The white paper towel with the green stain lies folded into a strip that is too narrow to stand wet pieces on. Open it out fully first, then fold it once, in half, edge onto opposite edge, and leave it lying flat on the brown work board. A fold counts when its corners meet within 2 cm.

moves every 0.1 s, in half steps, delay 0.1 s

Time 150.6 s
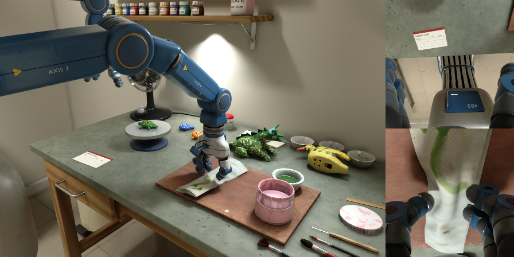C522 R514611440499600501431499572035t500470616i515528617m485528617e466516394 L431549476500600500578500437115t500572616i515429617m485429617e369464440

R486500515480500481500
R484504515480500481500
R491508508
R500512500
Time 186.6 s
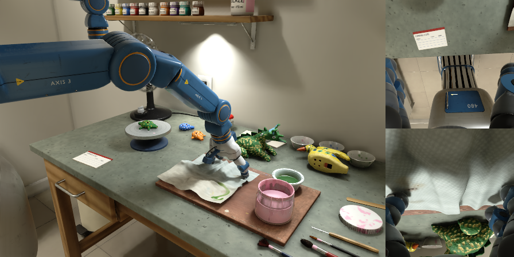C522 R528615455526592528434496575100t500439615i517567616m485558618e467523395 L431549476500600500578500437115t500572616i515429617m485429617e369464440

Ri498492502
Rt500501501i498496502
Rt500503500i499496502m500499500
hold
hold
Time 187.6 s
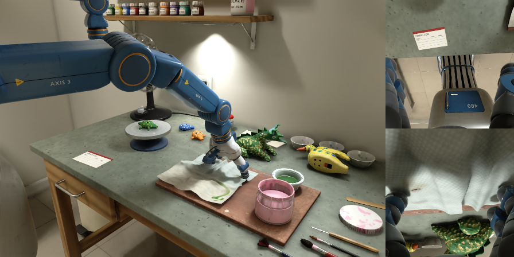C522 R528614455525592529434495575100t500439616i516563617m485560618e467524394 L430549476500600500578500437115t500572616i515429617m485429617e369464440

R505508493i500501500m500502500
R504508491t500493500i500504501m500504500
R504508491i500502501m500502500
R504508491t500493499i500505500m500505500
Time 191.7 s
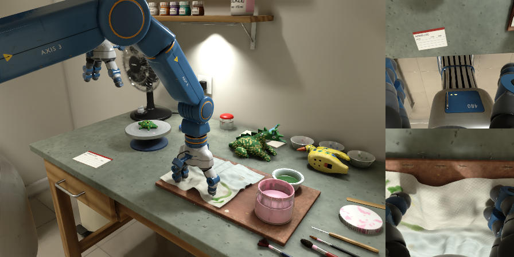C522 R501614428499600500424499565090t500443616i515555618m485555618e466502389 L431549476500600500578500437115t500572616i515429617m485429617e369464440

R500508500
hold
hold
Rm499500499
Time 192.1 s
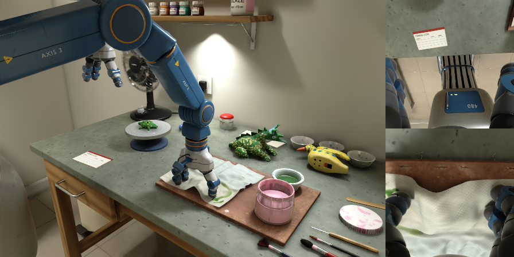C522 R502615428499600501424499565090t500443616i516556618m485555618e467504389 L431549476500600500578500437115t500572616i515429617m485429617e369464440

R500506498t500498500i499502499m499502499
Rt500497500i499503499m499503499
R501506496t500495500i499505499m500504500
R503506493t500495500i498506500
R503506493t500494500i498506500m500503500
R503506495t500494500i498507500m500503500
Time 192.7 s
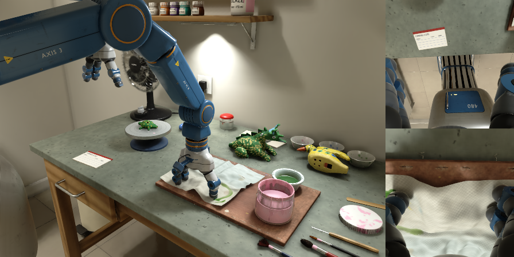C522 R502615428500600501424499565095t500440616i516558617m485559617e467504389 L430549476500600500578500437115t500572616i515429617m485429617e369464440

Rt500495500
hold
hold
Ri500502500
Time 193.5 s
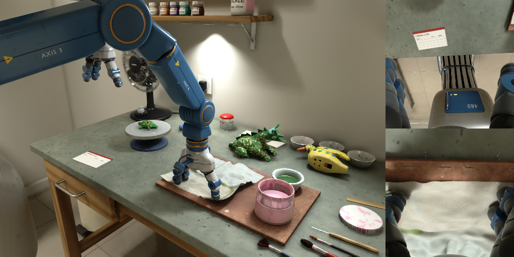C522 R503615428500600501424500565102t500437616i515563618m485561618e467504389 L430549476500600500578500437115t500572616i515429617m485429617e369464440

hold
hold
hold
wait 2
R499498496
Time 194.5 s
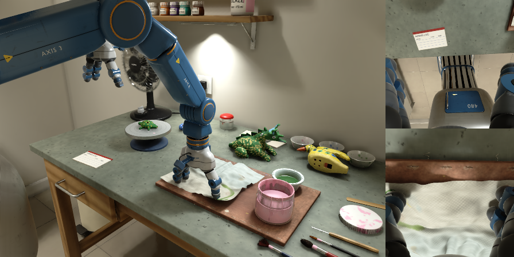C522 R503612427500600501424499565102t500437616i515562618m485560618e467501388 L431549476500600500578500437115t500572616i515429617m485429617e369464440

R497476517500530500500t500511500i500489500m500489500
R500484520500536500500t500512500i500489500m500488500
R500484522500536500500t500511500i500489500m500495500
R498484521500536500500t500505500i500495500m500495500
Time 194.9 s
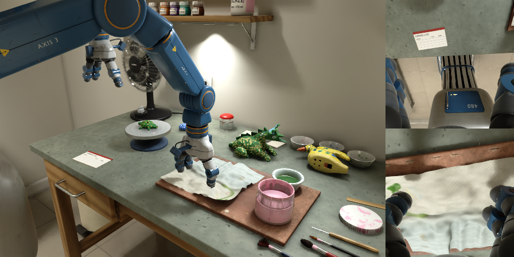C522 R502606430500600501438499578084t500446616i515554618m485552618e464498390 L431549476500600500578500437115t500572616i515429617m485429617e369464440

R496482521500536500500t500504500i500495500m500496500
R498482521500536500500i500498500m500497500
R498484521500536500500t500508500i500494500m500494500e482498522
R500484520500536500500t500501500i500499500m500499500
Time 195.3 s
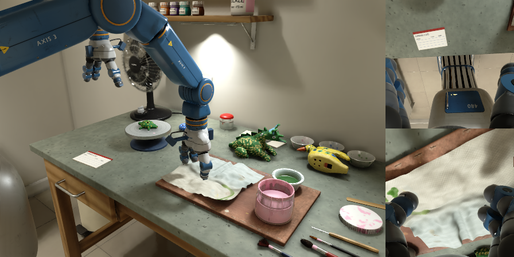C522 R502603435500600501462499592073t500452616i515547618m485547617e461497393 L431549476500600500578500437115t500572616i515429617m485429617e369464440

R498484523500536500500t500506500i500495500m500495500
R498484521500536500500t500498500i500501500m500501500
R498484521500536500500
R498482521500536500500i500501500
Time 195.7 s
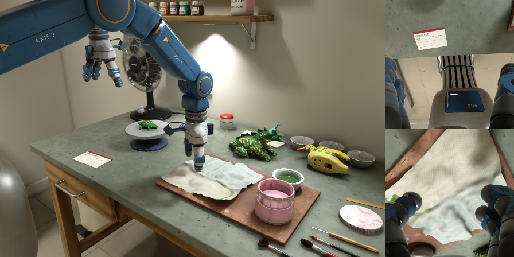C522 R502599440500600501489499599065t500456616i515544618m485544618e458497397 L431549476500600500578500437115t500572616i515429617m485429617e369464440

R500482520500536500500
R498484521500536500500
R498484521500536500500
R496484521498536500500
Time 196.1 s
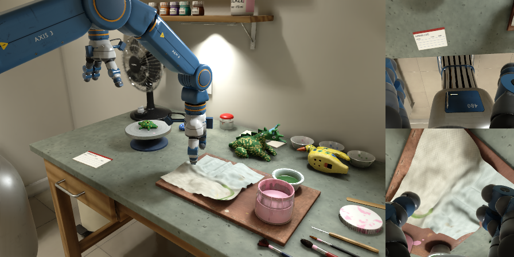C522 R502596445500600501517499599069t500454616i515545618m485545617e455497400 L431549476500600500578500437115t500572616i515429617m485429617e369464440

R498484523500536500500
R498484521500536500500
R498484521500536500500
R498484521500536500500
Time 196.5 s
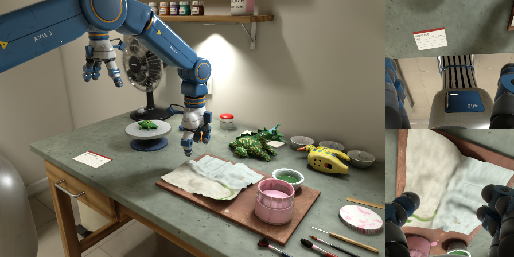C522 R501592450500600500543500590069t500453616i515545618m485545617e452498404 L431549476500600500578500437115t500572616i515429617m485429617e369464440

R499484518500534500500
R500490512500520500500
R499496504
hold
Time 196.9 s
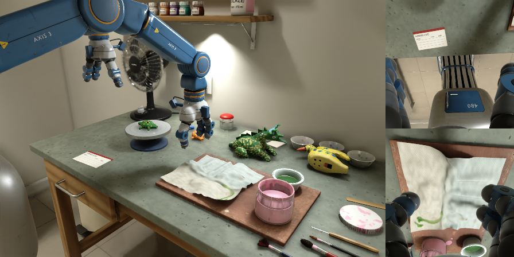C522 R501589454500600500563500578069t500453616i515545618m485545617e451500406 L431549476500600500578500437115t500572616i515429617m485429617e369464440

hold
hold
R519524484500502500500
R540548472500504500500t500502500i500499500m500499500
R549560467502504500500t500501500
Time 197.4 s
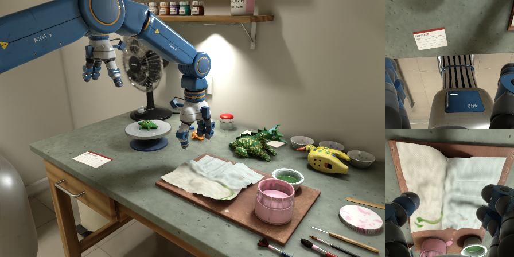C522 R502591452500600500563500578069t500453616i515545618m485546617e452501406 L430549476500600500578500437115t500572616i515429617m485429617e369464440

R545558469502504498500t500502500
R540554472502504498500t500501500m500499500
R535548477502504500500t500500499
R523544484500504500500t500499500
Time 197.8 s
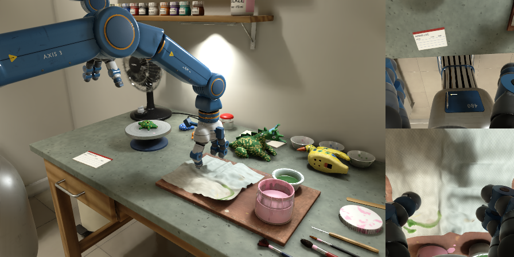C522 R512604446501600501566499575067t500455616i515545618m485545618e459513403 L431549476500600500578500437115t500572616i515429617m485429617e369464440

R512538490
R503530495
R500524500
R500518500t500501500
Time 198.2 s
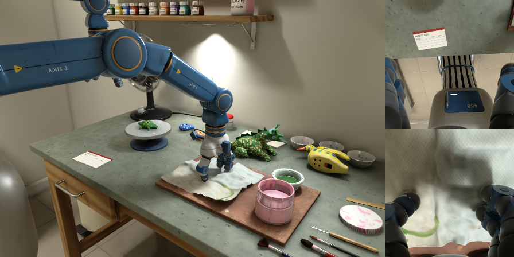C522 R516613443500600500567499574068t500454616i515545618m485545618e461522402 L431549476500600500578500437115t500572616i515429617m485429617e369464440

R500514500
R500508500
Rt500501500
hold
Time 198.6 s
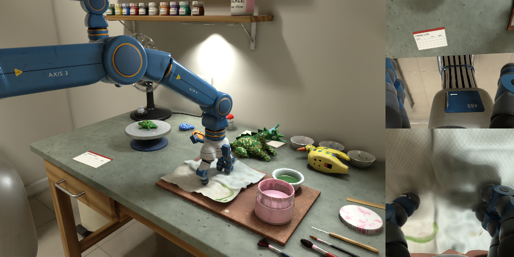C522 R516615443501600500567499574068t500454616i515544617m485544617e461525402 L430549476500600500578500437115t500572616i515429617m485429617e369464440

hold
Rt500499500i500502500m500502500
Rt500498500i500504500m500504500
R500508498502500500500t500496500i500506500m500506500
Rt500495500m500506500
Ri500505500m500505500
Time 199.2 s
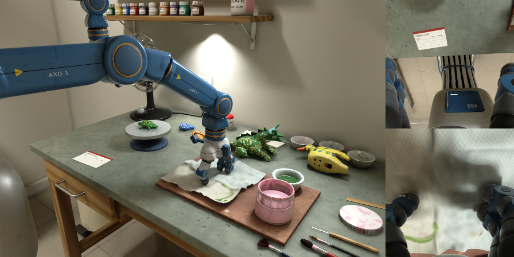C522 R516615444501600501567499574072t500453616i515547617m485547617e461524402 L430549476500600500578500437115t500572616i515429617m485429617e369464440

Rt500495501i500501500m500503500
Rt500494501
Rt500492501i500501500m500503500
Rt500491500m500502500
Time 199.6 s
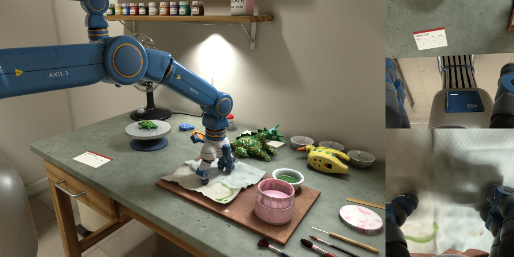C522 R516615444501600501567499574075t500452616i515549617m485550617e461525402 L431549476500600500578500437115t500572616i515429617m485429617e369464440

Rt500491499i500502500
Rt500490499i500503500m500501500
hold
Rt500493499
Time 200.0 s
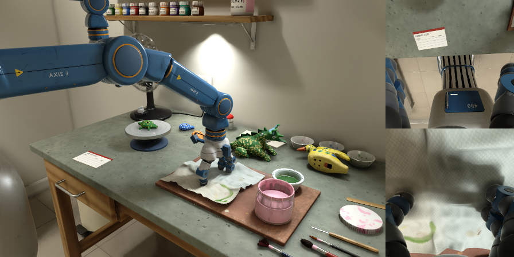C522 R516615444501600501567499574083t500445616i515550617m485552617e461525402 L431549476500600500578500437115t500572616i515429617m485429617e369464440

Ri500503500m500501500
hold
Rt500499500
R498506498498500500500t500502501i500499500m500499500
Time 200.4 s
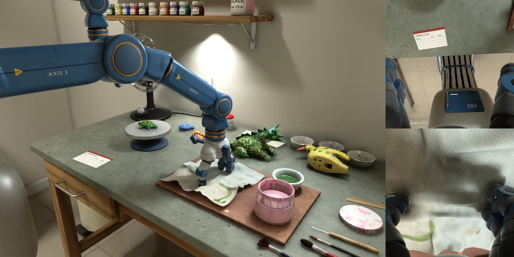C522 R516615444501600502567498574087t500441615i516551617m485552617e461524401 L430549476500600500578500437115t500572616i515429617m485429617e369464440

hold
R498500498i499500500
R498492498t500503500i500502500m500501500
R498482498t500501500i500499500m500499500
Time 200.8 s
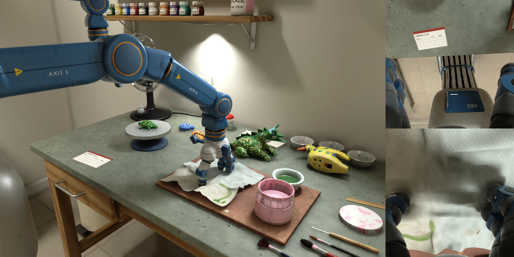C522 R516615443501600501567499574086t500443616i515550617m485551617e461524402 L431549476500600500578500437115t500572616i515429617m485429617e369464440

R497476496t500505500i500495500m500495500
R497478496498500502500t500510501i500491500m500491500
R500482498t500504500i500497500m500496500
R500488500500500500500t500504500i500498500m500497500
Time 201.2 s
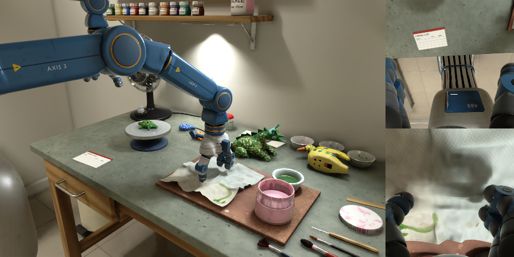C522 R515611443500600500567500574075t500449617i515546617m485547617e461520402 L431549476500600500578500437115t500572616i515429617m485429617e369464440

R500488500t500503499i500497500m500497500
Rt500504500i500496500m500496500
R500494498t500504500m500496500
Rt500505500i500495500m500495500
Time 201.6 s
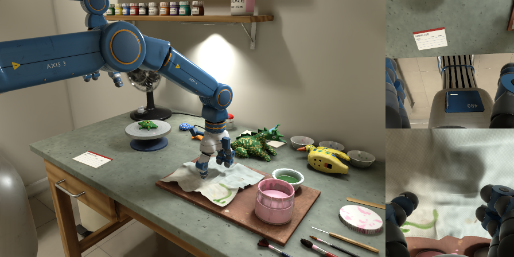C522 R516609443500600500567499574069t500452616i515543617m485544617e461518401 L431549476500600500578500437115t500572616i515429617m485429617e369464440

Rt500505500i500495500m500495500
R498500500t500505500
Rt500505500
Rt500503500i500498500m500498500
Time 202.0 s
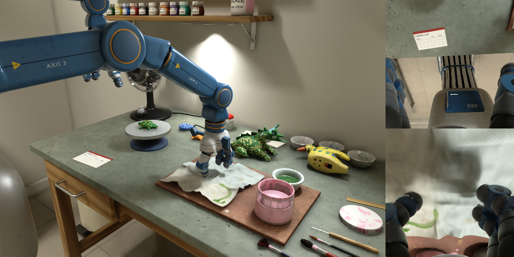C522 R515609443500600500567499574059t500457616i515539618m485539617e461518401 L431549476500600500578500437115t500572616i515429617m485429617e369464440

Ri500499500
Rt500503499i500497499m500498499
Rt500506499i500495499m500495499
Rt500504500i500497500m500496500
Rt500504500i500497500m500497500
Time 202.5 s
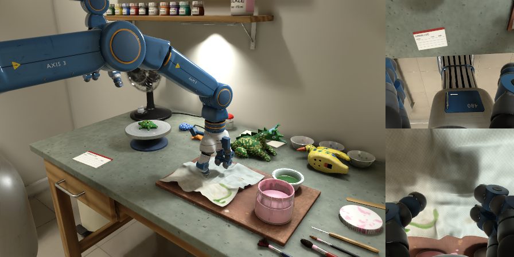C522 R515609443500600500567499574051t500462616i515536617m485536617e461518401 L431549476500600500578500437115t500572616i515429617m485429617e369464440

Rt500501500i500500501m500500501
Rm500500501
Rt500502500i500498500m500498500
Rt500501500i500499500m500499500
R500500500t500505499i500496499m500496499
R500502500t500503500i500496500m500495500
Ri500497499m500497499
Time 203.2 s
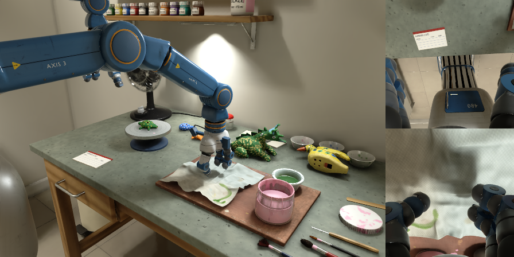C522 R516609443500600500567499574044t500466615i515533617m485533617e461518401 L431549476500600500578500437115t500572616i515429617m485429617e369464440

R500502498i500499500m500499500
Rt500502500i500498500m500498500
Rt500506498i500495499m500495499
Rt500501500i500499500m500499500
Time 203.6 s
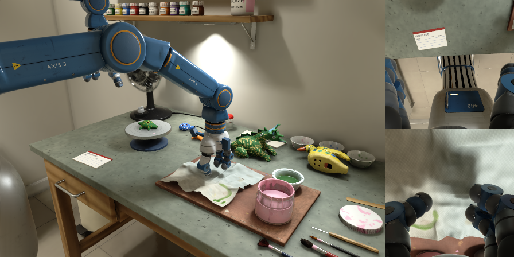C522 R516609443500600500567499574039t500468615i515531617m485531617e461518401 L431549476500600500578500437115t500572616i515429617m485429617e369464440

Rt500504499i500497499m500497499
Rt500498501i500501501m500501501
R500500500
R500508500
R500516500
R500518500
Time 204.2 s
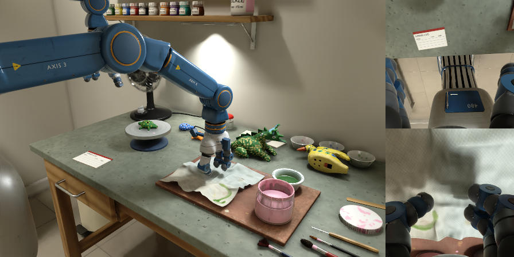C522 R516610443500600500567499574037t500470615i515530617m485529617e461519401 L431549476500600500578500437115t500572616i515429617m485429617e369464440

R500518500
R498516498
R498512498
R500510500
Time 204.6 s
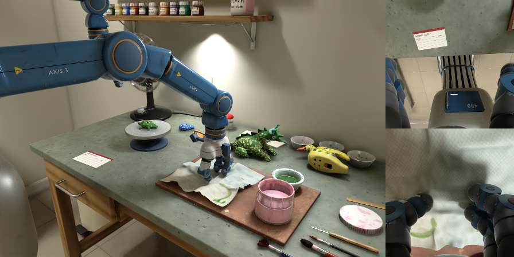C522 R516614443500600500567500574038t500469616i515530618m485530618e461523402 L431549476500600500578500437115t500572616i515429617m485429617e369464440

R500508500
hold
hold
Ri500498499m500498499
Rt500505498i500495498m500495498
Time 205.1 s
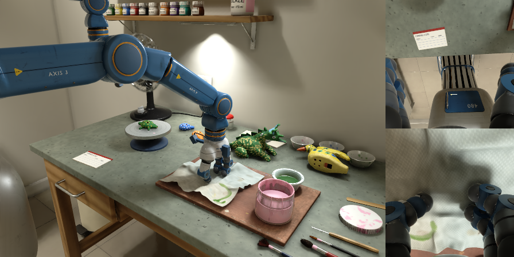C522 R516615443500600500567500574038t500469615i515530618m485529618e461524402 L430549476500600500578500437115t500572616i515429617m485429617e369464440

Rt500509497i500491497m500492497
R500506500502500498500t500511496i500491497m500491497
hold
R500504502t500507498i500495499m500495499
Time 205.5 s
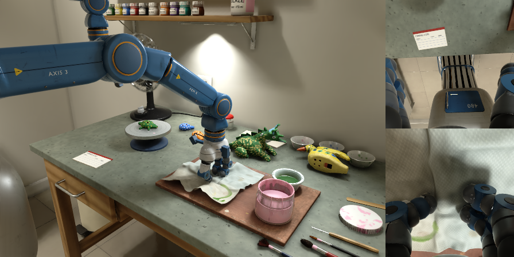C522 R515615443501600500567499574024t500476613i515522615m485522615e461524402 L431549476500600500578500437115t500572616i515429617m485429617e369464440

Ri500496499m500496499
Rt500503500m500496500
Rt500503500i500497500
Ri500497500m500497500
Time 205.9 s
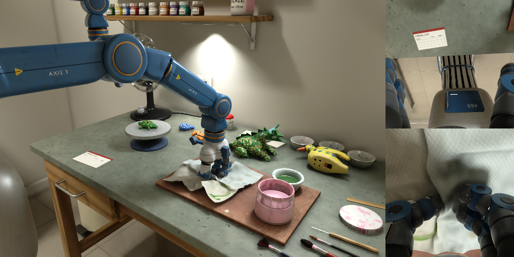C522 R515616443501600501567499574015t500481612i515518614m485518614e461524402 L431549476500600500578500437115t500572616i515429617m485429617e369464440

Rt500503499m500497499
Rt500503499i500497499m500497499
Ri500497499m500497499
Rt500502500
Rt500502500m500498500
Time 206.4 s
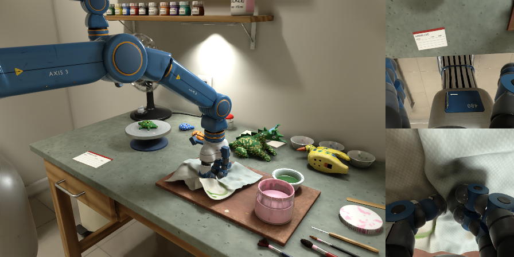C522 R515616443501600501567499574008t500484611i515515614m485515614e461524402 L431549476500600500578500437115t500572616i515429617m485429617e369464440

R500500500502500500500i500498500m500498500
Rt500502500
Ri500498500m500498500
Rt500502500i500498500
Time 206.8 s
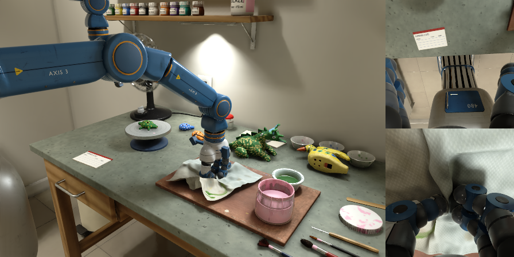C522 R516616443501600502567498574005t500486611i515513614m485513614e461523402 L431549476500600500578500437115t500572616i515429617m485429617e369464440

Ri500498500m500498500
Rm500498499
Rt500502499i500498499m500498499
Rt500501500i500499500m500499500
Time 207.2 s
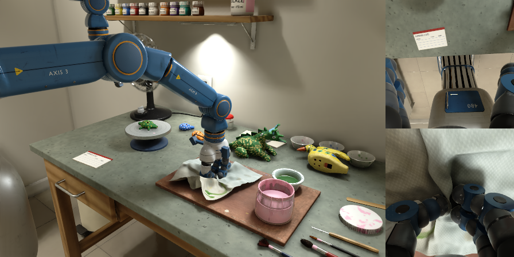C522 R516616443501600502567498574002t500487611i515512614m485512614e461523402 L431549476500600500578500437115t500572616i515429617m485429617e369464440

Rt500500501
Ri500500501m500500501
Rt500499502i500501501m500501501
Rt500498502
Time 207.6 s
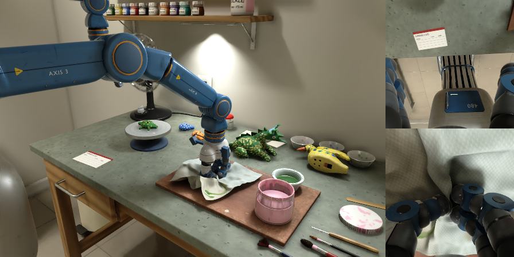C522 R516616443501600502567498574000t500488611i515511614m485511614e461523402 L431549476500600500578500437115t500572616i515429617m485429617e369464440

Rt500497502i500502501m500502501
Ri500502502m500502502
Rt500496503i500502502m500502502
Rt500494503i500504502m500504502
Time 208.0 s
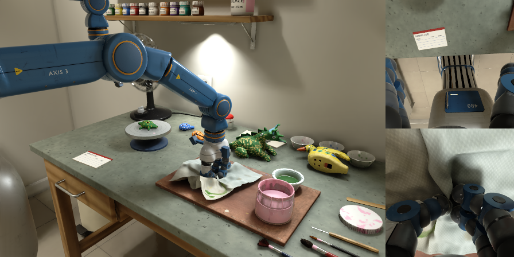C522 R516616443501600502567498574002t500488612i515512615m485512615e461523402 L431549476500600500578500437115t500572616i515429617m485429617e369464440

R500502498498500500500t500492503i500506502m500507502
Rt500487503i500512502m500512502
Rt500492503i500507502m500507502
Rt500486503i500512501m500512501
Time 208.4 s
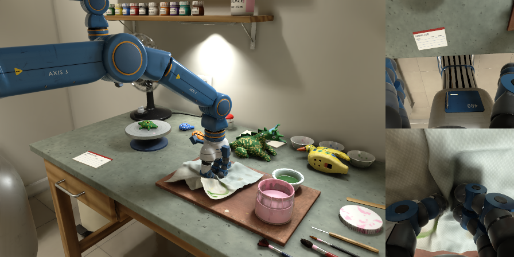C522 R516615443501600501567498574009t500484613i515516616m485516616e461523402 L431549476500600500578500437115t500572616i515429617m485429617e369464440

Rt500485503i500512501m500512501
Rt500484502i500513500m500513500
Rt500485502i500505500m500506500
Ri500501500m500501500
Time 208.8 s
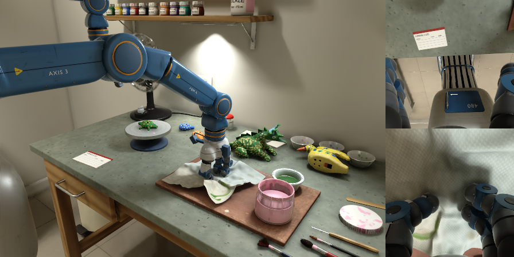C522 R516615444501600501567498574030t500475615i515527617m485527617e461523402 L431549476500600500578500437115t500572616i515429617m485429617e369464440

Rt500487502i500500501m500500501
Rt500488502
Rt500487501i500503500m500503500
hold
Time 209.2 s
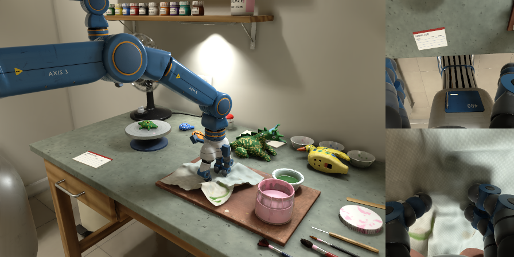C522 R516615444501600501567498574040t500467615i515529618m485530618e461523402 L431549476500600500578500437115t500572616i515429617m485429617e369464440

Rt500488501i500505500m500504500
Rt500490501
hold
Rt500495501i500498500m500499500
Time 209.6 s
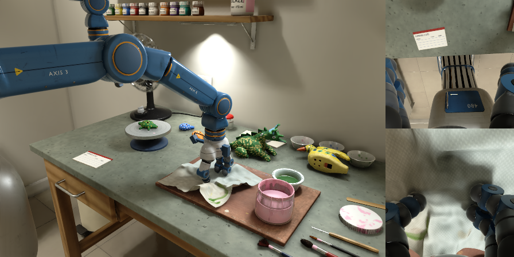C522 R516615444501600501567499574049t500461615i515533618m485532618e461524402 L431549476500600500578500437115t500572616i515429617m485429617e369464440

Rt500501500m500498499
Rt500502500
hold
R500508498500500500500m500499500
